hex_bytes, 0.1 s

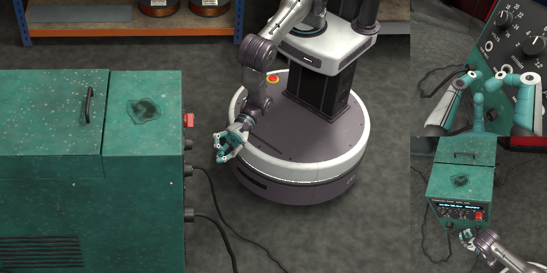R 57 1401 1233, -54 21 -81, -83 1 56, 9, tips 0 0 123, 14 8 91, -14 8 91. Camera 1888, 1 73 69, 100 -1 0

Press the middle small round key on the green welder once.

8017FB7FD800800800EDC800800800800800800800800800
